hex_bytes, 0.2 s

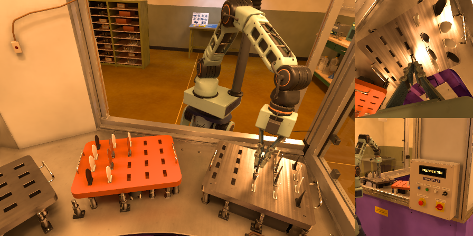R 290 463 472, -7 99 -9, 82 1 -57, 5. Base. Camera 637, 2 54 84, 100 -3 0

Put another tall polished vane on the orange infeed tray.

77E7856327FF7FF7E4FFF800800800
